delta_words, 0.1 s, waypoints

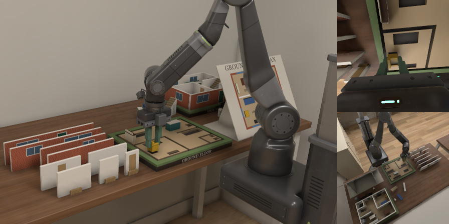R -17 600 1316, 0 100 0, 76 0 65, 27. Base. Camera 1460, 2 35 94, 100 -6 0

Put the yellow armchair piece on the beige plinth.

R left 1 down 6 away 2 close 10 B500499500
